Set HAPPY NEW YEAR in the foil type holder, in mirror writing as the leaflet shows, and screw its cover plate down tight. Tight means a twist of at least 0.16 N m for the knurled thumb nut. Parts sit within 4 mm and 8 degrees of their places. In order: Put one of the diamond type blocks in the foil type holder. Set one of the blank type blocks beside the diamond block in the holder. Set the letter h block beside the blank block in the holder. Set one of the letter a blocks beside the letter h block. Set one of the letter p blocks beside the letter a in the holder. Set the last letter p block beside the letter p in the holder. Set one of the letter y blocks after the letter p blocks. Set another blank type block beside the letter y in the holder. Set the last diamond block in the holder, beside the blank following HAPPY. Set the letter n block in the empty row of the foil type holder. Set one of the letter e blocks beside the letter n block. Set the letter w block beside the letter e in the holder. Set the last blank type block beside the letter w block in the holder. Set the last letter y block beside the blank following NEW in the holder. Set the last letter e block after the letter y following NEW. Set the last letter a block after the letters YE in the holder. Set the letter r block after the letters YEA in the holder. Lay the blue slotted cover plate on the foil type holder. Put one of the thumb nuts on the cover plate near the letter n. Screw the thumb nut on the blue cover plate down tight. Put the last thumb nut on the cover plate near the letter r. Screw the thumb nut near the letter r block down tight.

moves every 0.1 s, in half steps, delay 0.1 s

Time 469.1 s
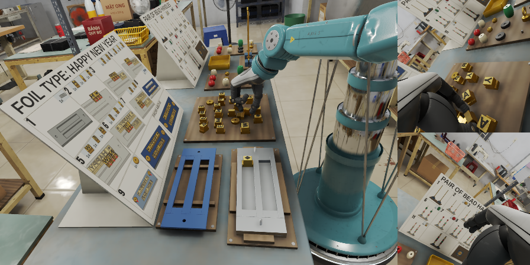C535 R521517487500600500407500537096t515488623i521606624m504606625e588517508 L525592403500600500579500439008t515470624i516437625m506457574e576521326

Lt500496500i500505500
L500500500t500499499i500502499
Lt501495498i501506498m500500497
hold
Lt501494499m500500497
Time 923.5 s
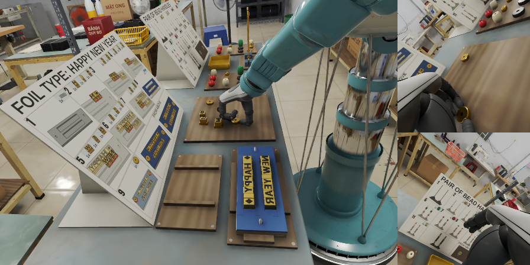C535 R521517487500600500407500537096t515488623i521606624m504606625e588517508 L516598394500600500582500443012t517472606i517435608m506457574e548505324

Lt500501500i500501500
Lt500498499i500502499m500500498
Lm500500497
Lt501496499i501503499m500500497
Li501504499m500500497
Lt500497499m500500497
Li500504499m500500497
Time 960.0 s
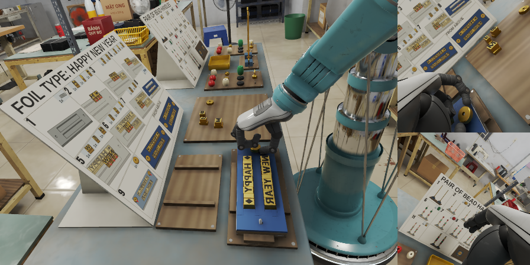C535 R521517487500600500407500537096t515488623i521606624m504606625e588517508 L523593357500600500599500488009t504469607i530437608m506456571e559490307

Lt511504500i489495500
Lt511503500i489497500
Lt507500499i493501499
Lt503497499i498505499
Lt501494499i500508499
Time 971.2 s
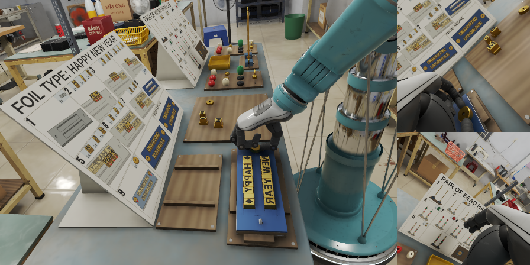C535 R521517487500600500407500537096t515488623i521606624m504606625e588517508 L524593357500600500599500488009t516470607i520436608m506456571e559490307

Lt500498499i500502499
Lt500501500i501498500
Lt499503500i501496500
Lt500503500
Lt501502500i499498500
Lt502501500i498499500
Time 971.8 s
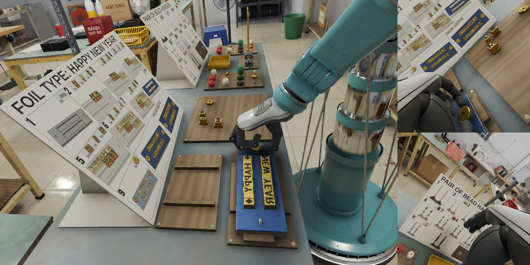C535 R521517487500600500407500537096t515488623i521606624m504606625e588517508 L524593357500600500599500488014t515473606i520432608m506456571e559490307

hold
Lt499500500i500499500
Lt500501500i499499500m500501502
Lt500502500m500501503
Lt501499500i499502499
Lt501495500i500506500
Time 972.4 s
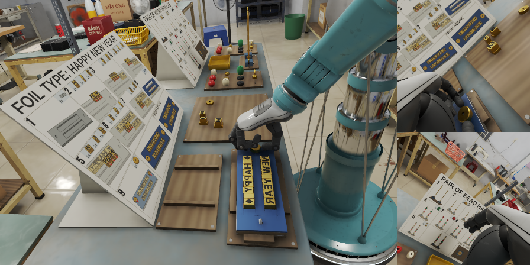C535 R521517487500600500407500537096t515488623i521606624m504606625e588517508 L524593357500600500599500488016t516475606i518431608m506457574e559490307

Lt501495500
Li501505500
Lt500501499i500501499
Lt500499499i500503498m500500498
Lm500500497
Lt500497499i500504498m500500497
Li501504499m500500497
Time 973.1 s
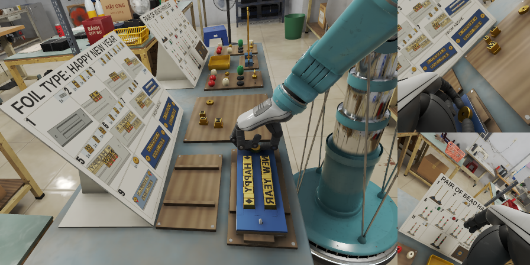C535 R521517487500600500407500537096t515488623i521606624m504606625e588517508 L524593357500600500599500488010t517471606i518436608m506457571e559490307

Lt501497499m500500497
Lm500500497
Lm500500497
Lm500500497
hold
Lt500498499m500499498
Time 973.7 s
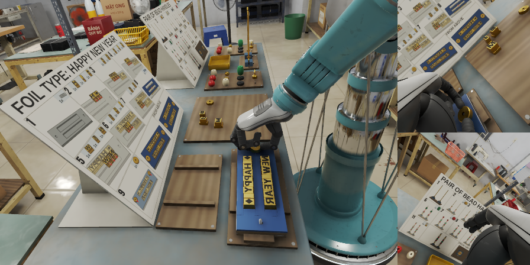C535 R521517487500600500407500537096t515488623i521606624m504606625e588517508 L524593357500600500599500488009t518470606i518436608m506457566e559490307

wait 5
Lt500497499i500503499m500500501
Lt500501500i500497500m500500502
Lt500503500i500495500m500500503
Lt501503500m500500503
Li499498500
Lt502500500m500500502
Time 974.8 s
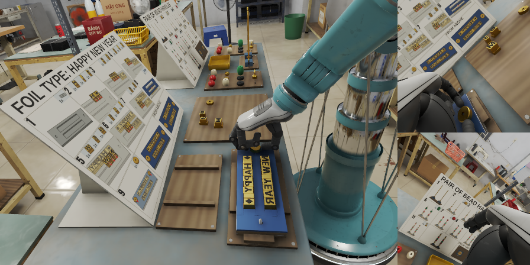C535 R521517487500600500407500537096t515488623i521606624m504606625e588517508 L524593357500600500599500488015t518473606i517431608m506456569e559490307

Lm500500502
Lt501498500i500502500
Lt500496499i501506499
Lt500494499i501508499m500500501
Lt498494499i501507499
hold
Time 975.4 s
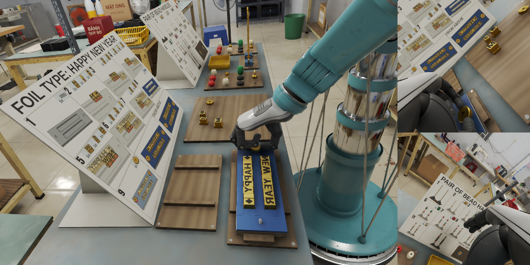C535 R521517487500600500407500537096t515488623i521606624m504606625e588517508 L524593357500600500599500488010t519471606i518436608m506456571e559490307

Lt497495498i502505498m500500501
Lt496495498i503505498
Lt495494498i504506498
Lt495493498i505506498
Lt495493498i504507498
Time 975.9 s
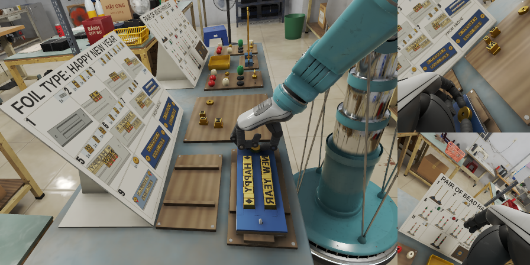C535 R521517487500600500407500537096t515488623i521606624m504606625e588517508 L524593357500600500599500488008t513469606i523437608m506456572e559490307

Lt496492498i503507498
Li502507498
Lt497497500i503502500
Lt496500500i503499500
Lt496502500i503496500
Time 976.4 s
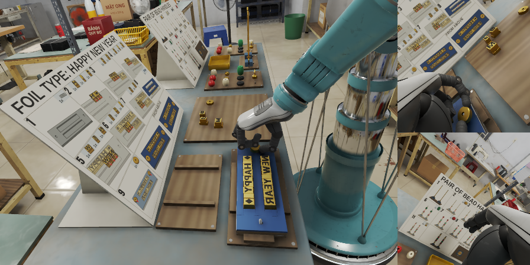C535 R521517487500600500407500537096t515488623i521606624m504606625e588517508 L524593357500600500599500488005t506467607i530439609m506456572e559490307

Lt499503500i500496500
Lt505504500i495495500
Lt512504500i490495500
Lt513503500i488496500
Lt510501499i492499499
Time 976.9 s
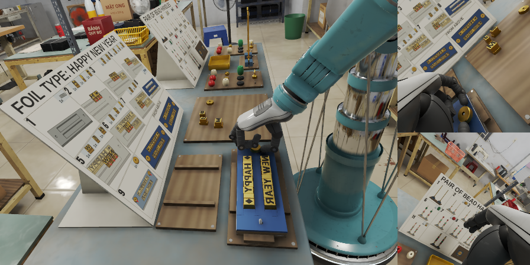C535 R521517487500600500407500537096t515488623i521606624m504606625e588517508 L524593357500600500599500488014t515472606i521432609m506456572e559490307

Lt504498499i496504499
Lt501495499i500507499
Lt500493499i501508499
Lt499495499
Lt498495499
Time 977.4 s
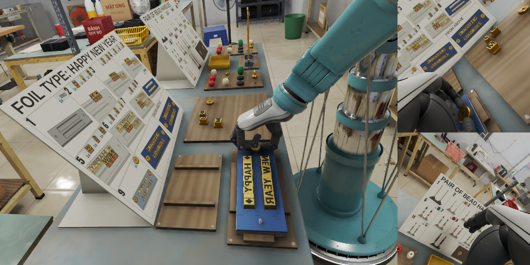C535 R521517487500600500407500537096t515488623i521606624m504606625e588517508 L524593357500600500599500488010t519470606i518436608m506456572e559490307

Lt497495499i503505498
Lt495494498i504506498
Lt495494498i505506498
Lt495493498i504507498
Lt496492498i504507497
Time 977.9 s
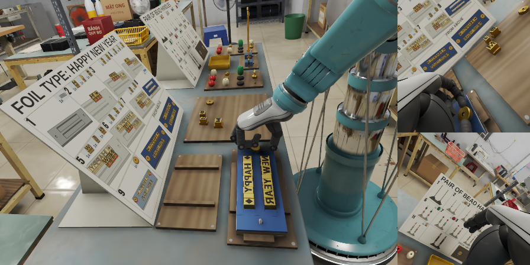C535 R521517487500600500407500537096t515488623i521606624m504606625e588517508 L524593357500600500599500488008t513469607i523437609m506456572e559490307

Lt496492498i502507498
hold
L498502499t496499500i502500500
Lt496502500i503497500
Lt498503500i503496500
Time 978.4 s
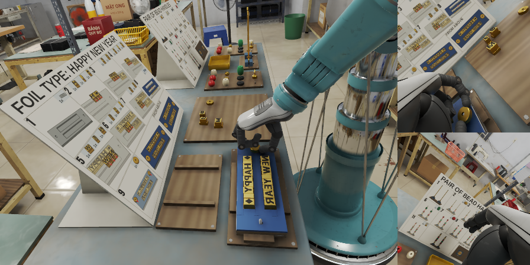C535 R521517487500600500407500537096t515488623i521606624m504606625e588517508 L524593357500600500599500488005t505467606i530439608m506456572e559490307

Lt503504500i498495500
Lt510504500i492495500
Lt513504500i487496500
Lt511502500
Lt506499499i495502499
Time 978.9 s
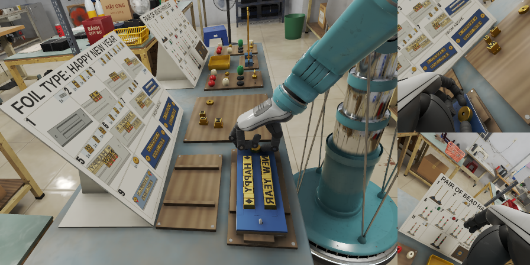C535 R521517487500600500407500537096t515488623i521606624m504606625e588517508 L524593357500600500599500488014t517473606i519432608m506456572e559490307

Lt502496499i499506499
Lt501493499i501508499
Lt499494499i501506499
Lt498495499i501505498
Lt497495498i502505498
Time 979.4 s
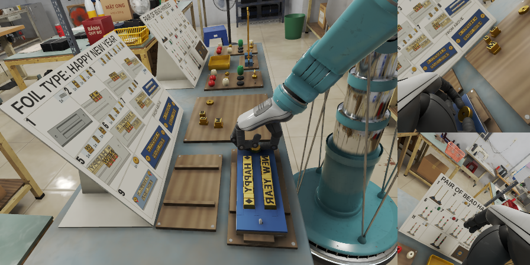C535 R521517487500600500407500537096t515488623i521606624m504606625e588517508 L524593357500600500599500488010t518470606i518436608m506456572e559490307

Lt496495498i503506498
Lt495494498i504506498
Lt495493499i504506498
Lt495492499i504507498
Li503507498
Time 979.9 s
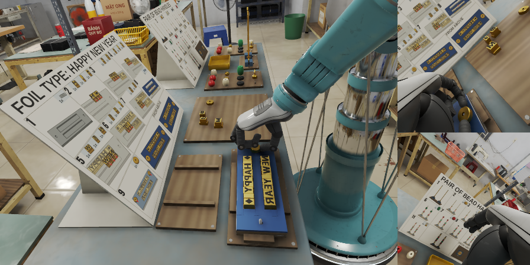C535 R521517487500600500407500537096t515488623i521606624m504606625e588517508 L524593357500600500599500488007t510469607i525437609m506456572e559490307

Lt498492498i502507498
Lt497498499i503502499
Lt496501500i503498500
Lt497503500i503496500
Lt501503500i500495500
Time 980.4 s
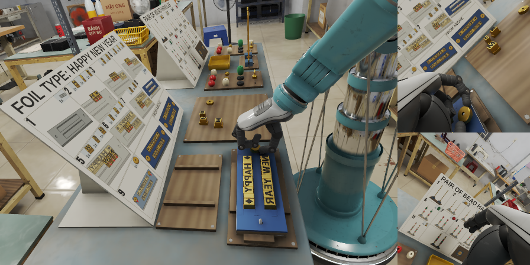C535 R521517487500600500407500537096t515488623i521606624m504606625e588517508 L524593357500600500599500488006t505467606i530439608m506456572e559490307

Lt507504500i494495500
Lt512504500i488495500
Lt513503500i488497500
Lt509500499i493500499
Lt504497499i498505499
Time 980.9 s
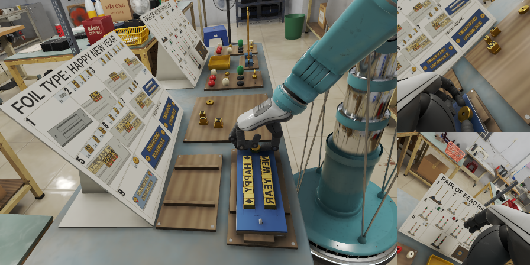C535 R521517487500600500407500537096t515488623i521606624m504606625e588517508 L523593357500600500599500488014t517473606i519432608m506456572e559490307

Lt500494499i500508499
Lt499494499i501508499
Lt498495499
Lt498495499i502505498
Lt496495498i503505498
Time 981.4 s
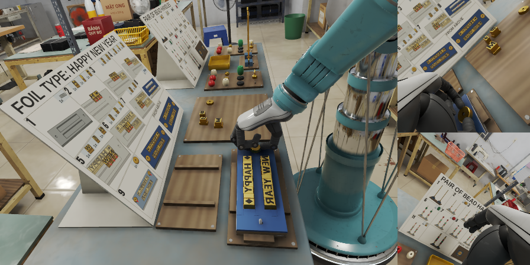C535 R521517487500600500407500537096t515488623i521606624m504606625e588517508 L524593357500600500599500488010t518470607i518436609m506456572e559490307

Lt495494498i504506498
Lt494494498i504506498
Lt495493498i504507498
Lt496492499i503507498
Li502507498
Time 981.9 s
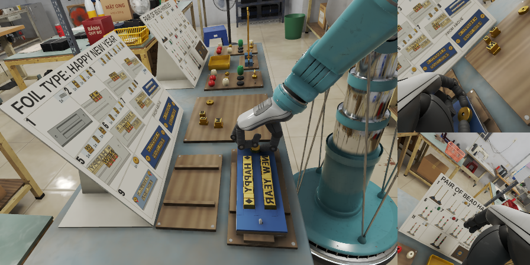C535 R521517487500600500407500537096t515488623i521606624m504606625e588517508 L524593357500600500599500488007t510469606i526439609m506456572e559490307

Lt497497500i503502500
Lt496500499i503499499
Lt495502499i503497499
Lt498503500i501496500
Lt504504500i496495500
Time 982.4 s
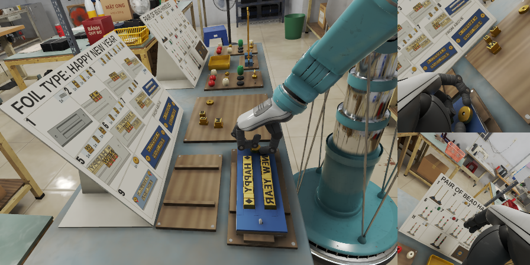C535 R521517487500600500407500537096t515488623i521606624m504606625e588517508 L523593357500600500599500488007t504468606i531438608m506456572e559490307

Lt511504500i490494500
Lt514503500i488496500
Li491499500
Lt505498500i496503500
Lt501495499i499507499
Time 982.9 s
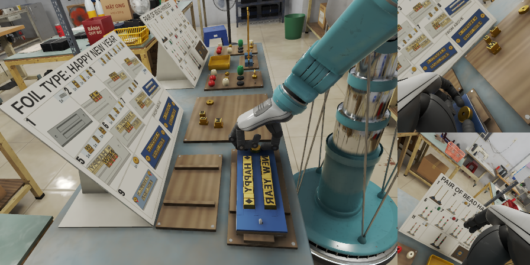C535 R521517487500600500407500537096t515488623i521606624m504606625e588517508 L524593357500600500599500488014t519473606i518433608m506456572e559490307

Lt501493499i501508499
Lt499494499
Lt498495498i501505498
Lt497495498i502505498
Lt496495498i504506498
Lt495494498i505506498
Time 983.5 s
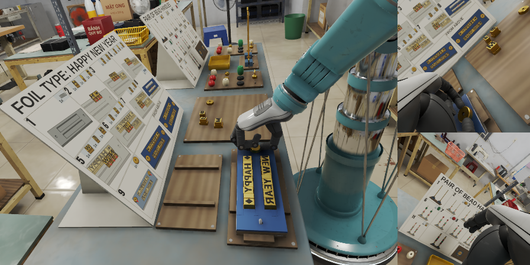C535 R521517487500600500407500537096t515488623i521606624m504606625e588517508 L524593357500600500599500488010t517470606i519436608m506456572e559490307

Lt495493498i505507498
Lt495492498i503507498
Li502507498
Lt498492499
Lt497499500i503501500
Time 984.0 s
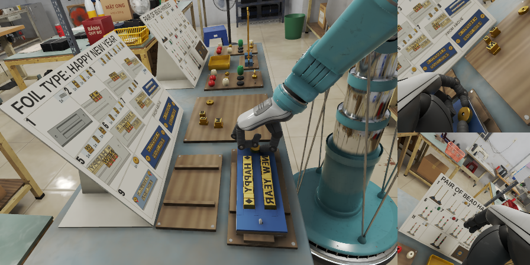C535 R521517487500600500407500537096t515488623i521606624m504606625e588517508 L524593357500600500599500488006t508468606i527439609m506456572e559490307

Lt496502500i503497500
hold
Lt502503499i499495499
Lt508504500i493494500
Lt513504500i488495500
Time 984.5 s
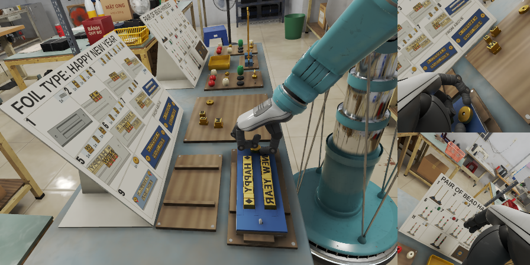C535 R521517487500600500407500537096t515488623i521606624m504606625e588517508 L523593357500600500599500488009t506470606i530435608m506456572e559490307

Lt512503500i489497500
Lt508500499i494501499
Lt503496499i498505499
Lt500493499i500508499
Lt499494499i501507499
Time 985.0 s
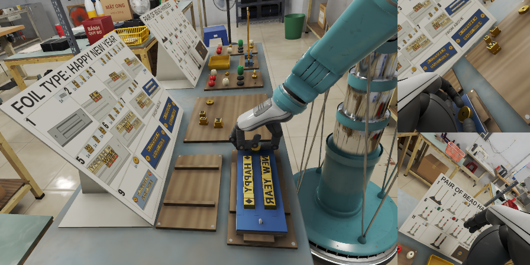C535 R521517487500600500407500537096t515488623i521606624m504606625e588517508 L524593357500600500599500488012t519472606i518433608m506456572e559490307

Lt498495499i501506499
Lt497495499i502505498
Lt496495499i503506498
Lt495494498i504506498
Lt495493498i505506498
